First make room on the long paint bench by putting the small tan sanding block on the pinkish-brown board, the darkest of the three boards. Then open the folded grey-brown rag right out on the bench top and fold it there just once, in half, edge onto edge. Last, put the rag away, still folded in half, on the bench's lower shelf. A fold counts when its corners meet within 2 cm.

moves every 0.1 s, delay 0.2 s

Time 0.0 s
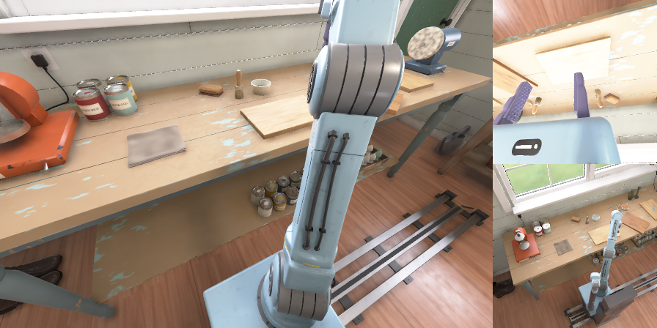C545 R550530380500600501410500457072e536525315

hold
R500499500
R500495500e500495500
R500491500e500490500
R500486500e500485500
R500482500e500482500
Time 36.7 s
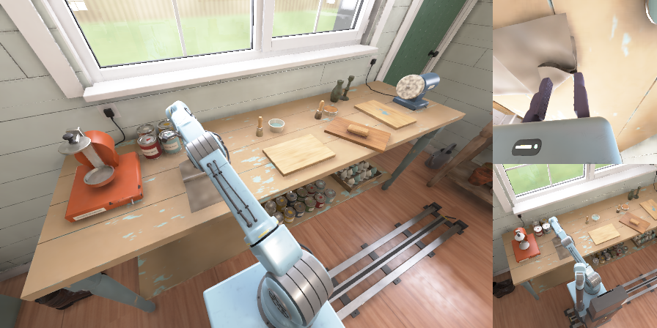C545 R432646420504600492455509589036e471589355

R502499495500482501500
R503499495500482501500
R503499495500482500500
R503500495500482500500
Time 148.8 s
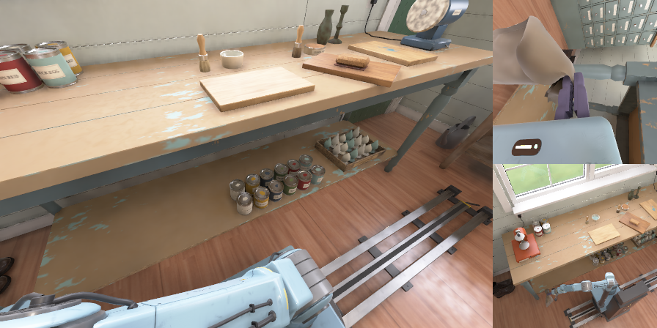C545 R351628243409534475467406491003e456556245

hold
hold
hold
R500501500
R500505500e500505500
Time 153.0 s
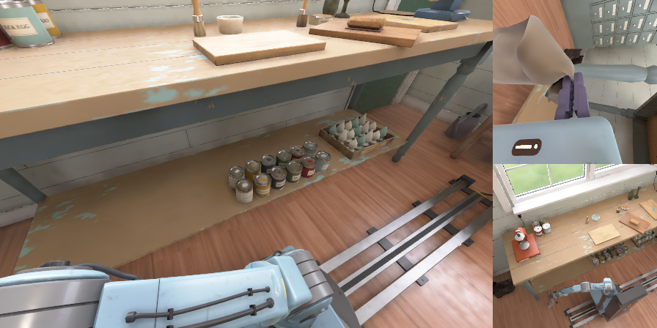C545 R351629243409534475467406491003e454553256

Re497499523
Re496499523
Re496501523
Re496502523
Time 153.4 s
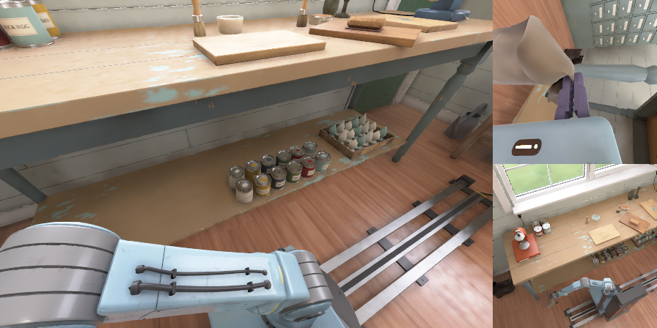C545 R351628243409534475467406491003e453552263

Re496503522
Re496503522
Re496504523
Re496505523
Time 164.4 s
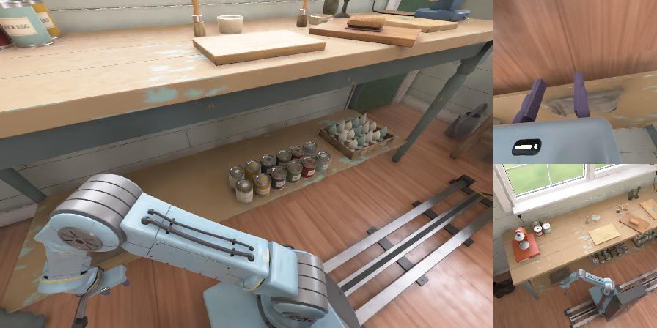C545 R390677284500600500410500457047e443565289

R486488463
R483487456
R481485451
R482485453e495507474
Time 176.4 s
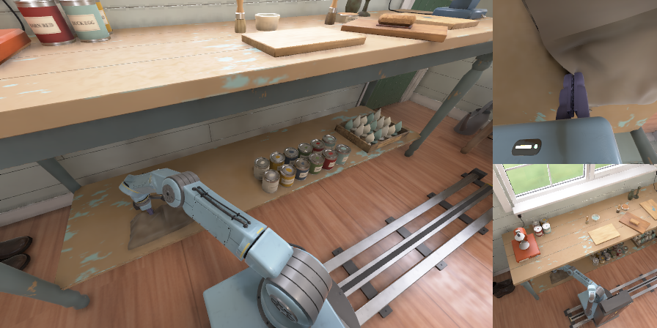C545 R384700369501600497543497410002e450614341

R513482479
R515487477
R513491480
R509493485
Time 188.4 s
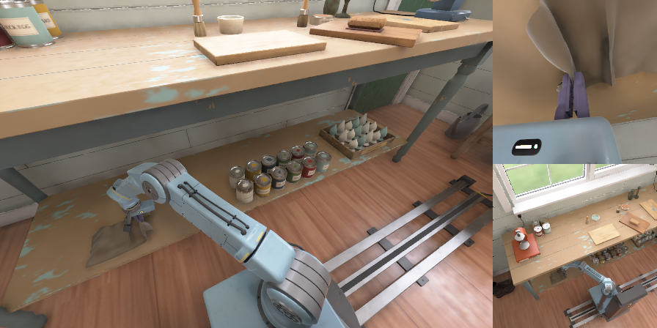C545 R376689353486599494410485459003e447594332

R470482487492502518500
R470481487492502518500
R471480488493503518500
R471479487493502518500
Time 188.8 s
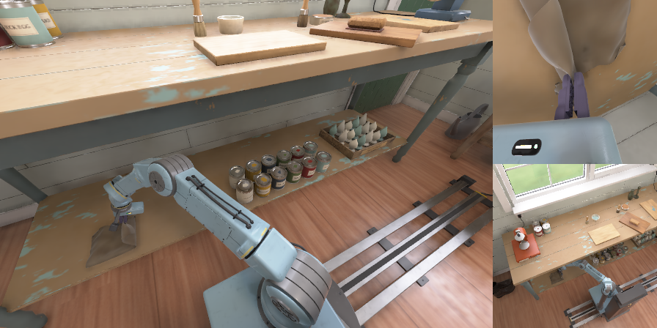C545 R363681348461591483416458465003e451594337

R472479487493502518500
R472479487493502519500
R473478487493502519500
R474477487493502518500
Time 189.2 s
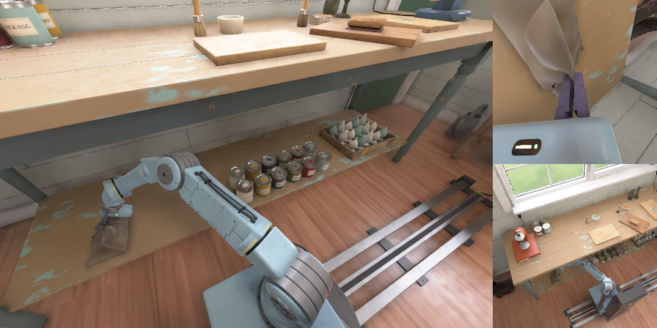C545 R353673343441578477427437472003e453595340

R473473486494503517500
R471469485494503517500
R471466483495503517500
R471466483495503516500
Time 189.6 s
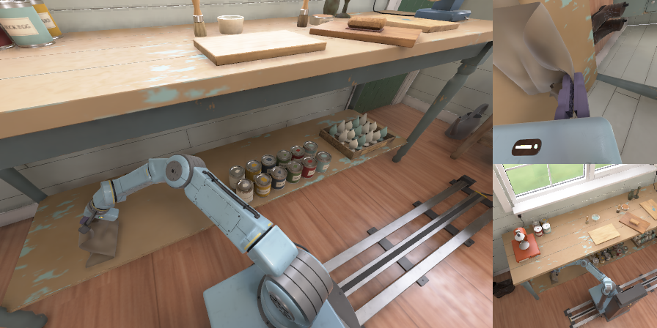C545 R341662337423558473445419481003e455600344

R471465482495502514500
R472466481496502513500
R473467480497502509500
R473470479498502505500
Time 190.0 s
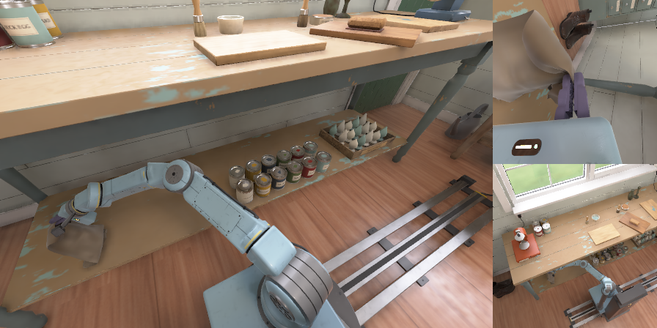C545 R328647329412538473464408489003e453606343

R474470478499501503500
R476473479500501503500
R481479484
R488486490
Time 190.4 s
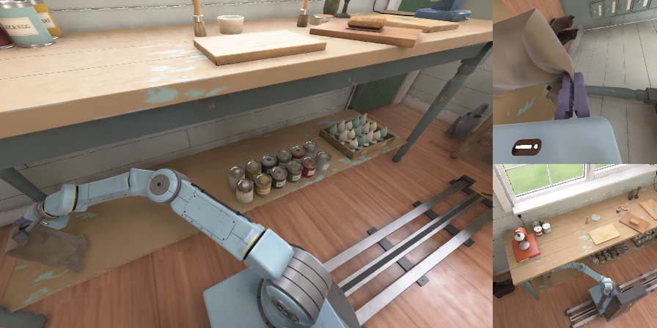C545 R317634320408530474471405492003e446605333

R494492495499500501500
hold
hold
R500500500
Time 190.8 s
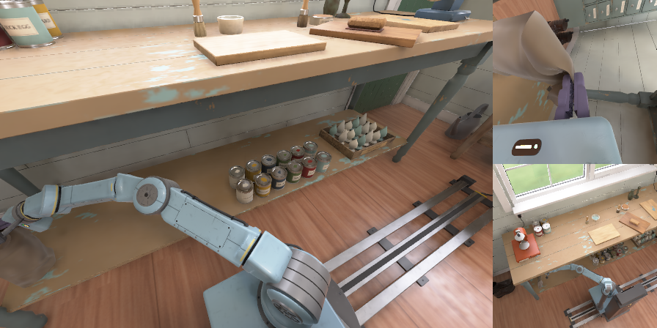C545 R313629316408529474472404493003e441604325

hold
hold
hold
hold
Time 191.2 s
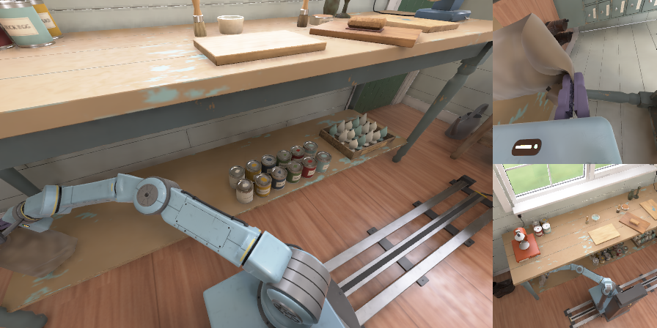C545 R313629316408529474472404493003e441604325

hold
hold
hold
hold
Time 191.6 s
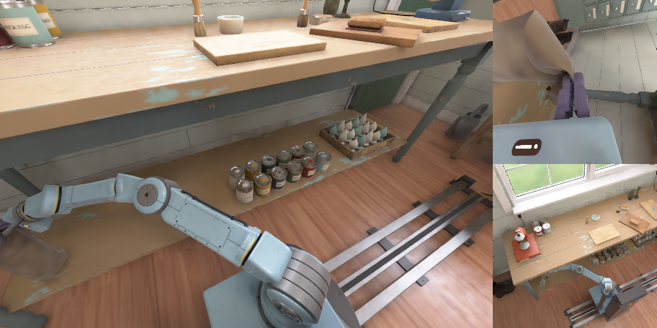C545 R313629316408529474472404493003e441604325

hold
hold
hold
hold
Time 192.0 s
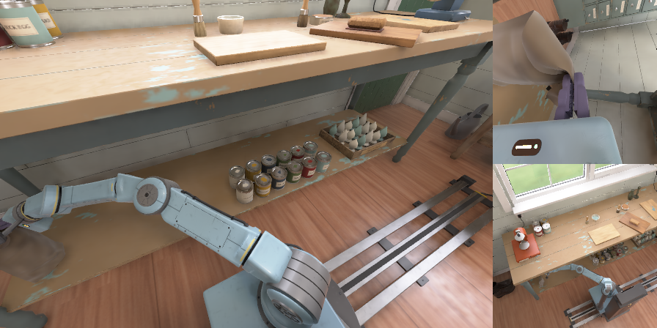C545 R313629316408529474472404493003e441604325

hold
hold
hold
hold
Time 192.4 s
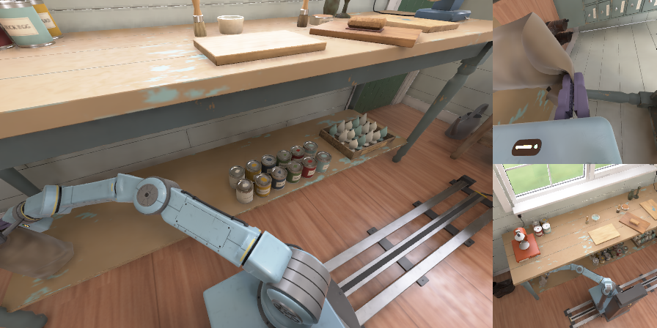C545 R313629316408529474472404493003e441604325

hold
hold
hold
hold
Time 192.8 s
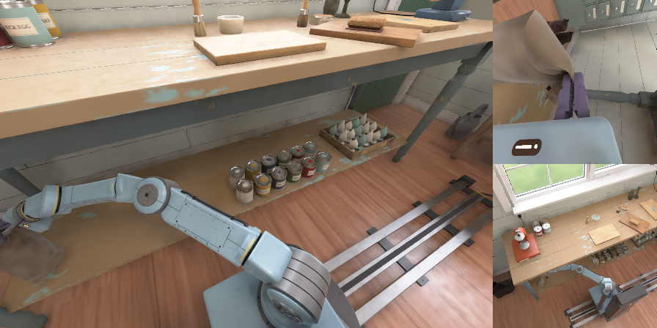C545 R313629316408529474472404493003e441604325

hold
hold
hold
hold
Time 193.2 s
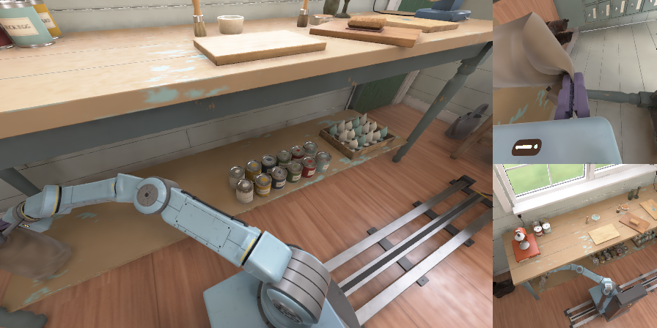C545 R313629316408529474472404493003e441604325

hold
hold
hold
hold
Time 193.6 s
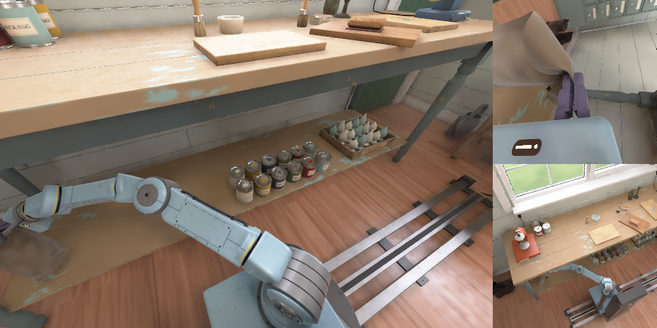C545 R313629316408529474472404493003e441604325

hold
hold
hold
hold
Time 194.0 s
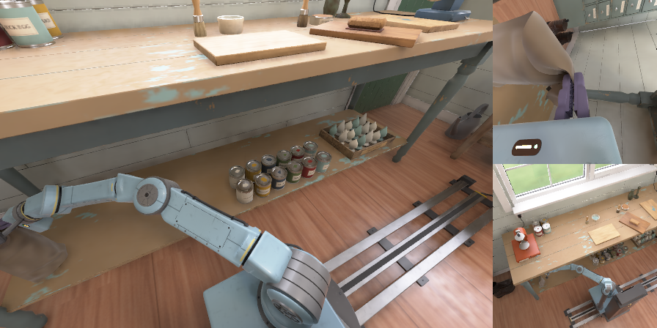C545 R313629316408529474472404493003e441604325

hold
hold
hold
hold
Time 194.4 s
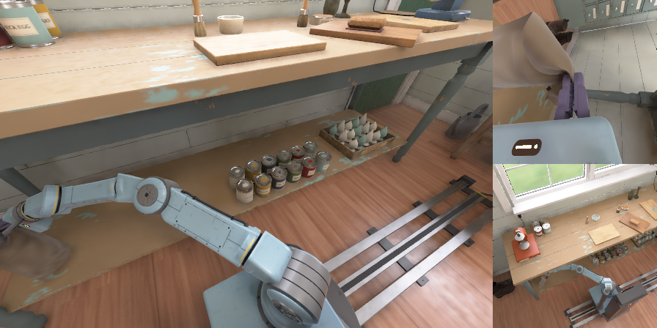C545 R313629316408529474472404493003e441604325

hold
hold
hold
hold
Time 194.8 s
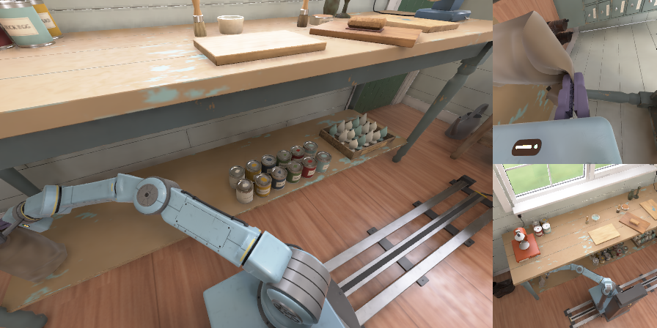C545 R313629316408529474472404493003e441604325

hold
hold
hold
hold
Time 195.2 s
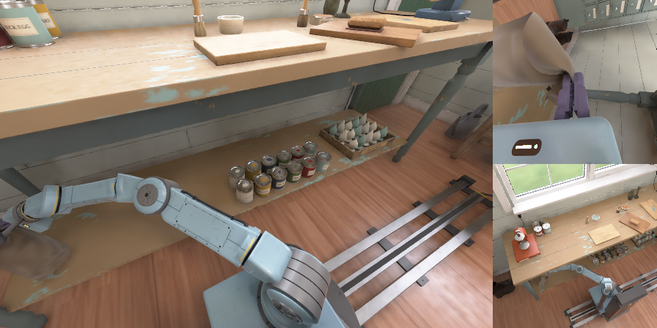C545 R313629316408529474472404493003e441604325

hold
hold
hold
hold
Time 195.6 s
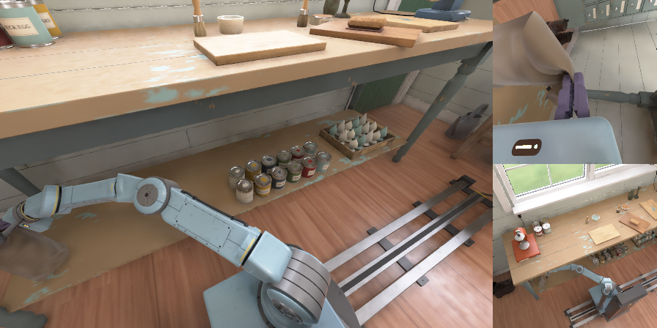C545 R313629316408529474472404493003e441604325

R508503507499500503500
R516507514499500506500
R523510521498500508500
R527511521497500509500
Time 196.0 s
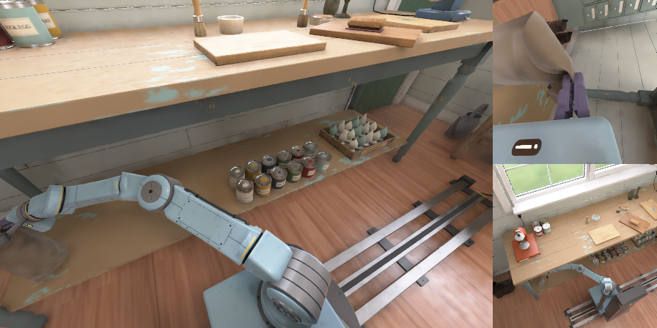C545 R315630318407526474475403493003e442605327

R529513524498500508500
R528515522499499506500
R527516520499498504500
R525515518498498503500
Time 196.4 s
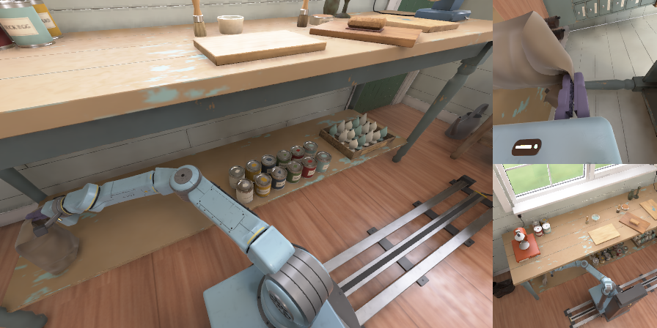C545 R326635327405515474486401496003e454616346

R519511513499499503500
R512508509
R506504504
hold
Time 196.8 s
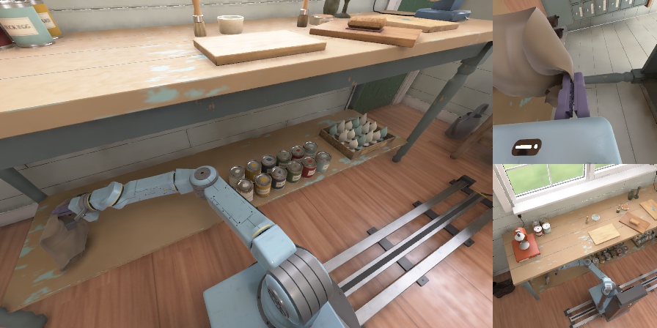C545 R336641335405510472490401497003e466628356

hold
hold
hold
hold
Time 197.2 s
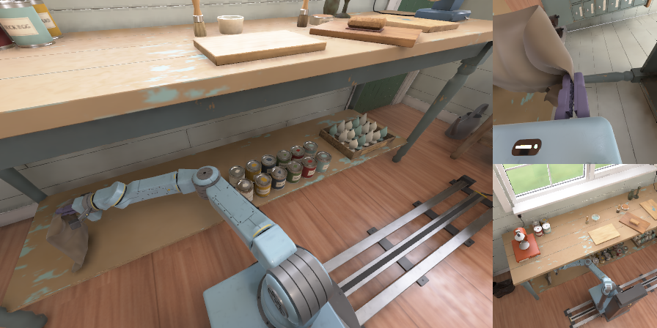C545 R337642335405510472490401497003e467628357

R499501499
hold
hold
hold
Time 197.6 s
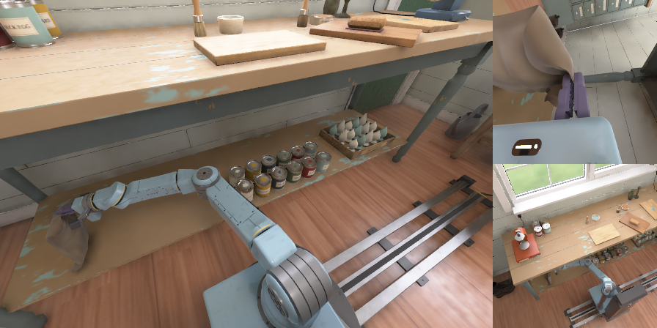C545 R337642335405510472490401497003e466628356

hold
hold
hold
hold
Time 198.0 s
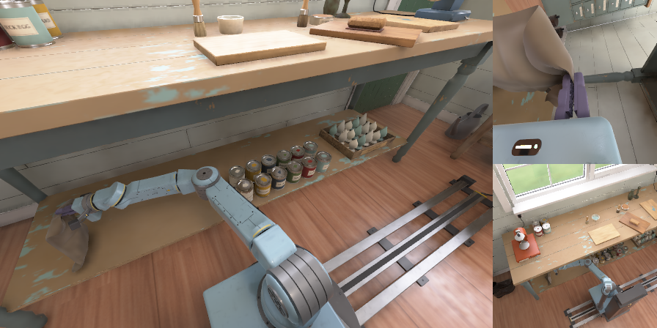C545 R336642335405510472490401497003e466628356

R507510503501499496500
R514522506502499492500
R518530508503499488500
R520534508505498485500
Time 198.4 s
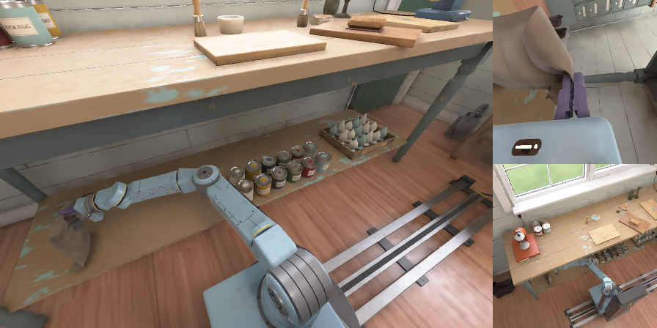C545 R339646336406516471485401495003e468626358

R520533508506497483500
R518531508506497482500
R517529508506497482500
R518529509506497482500
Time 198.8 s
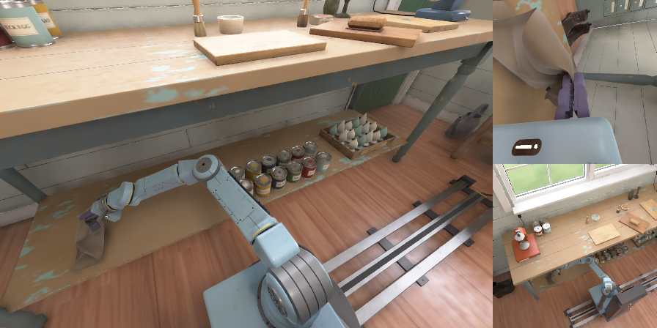C545 R348660339413540470462408487003e469613358

R518526508506498482500e488473486
R517523508507498482500
R517521508507498482500
R518519508507499482500
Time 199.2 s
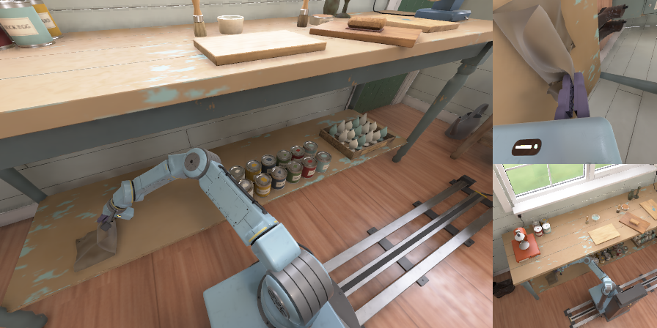C545 R354670342426561472443420479003e465604355

R519519508507499482500
R519518508507498483500
R518515508507498483500
R517512507508498482500
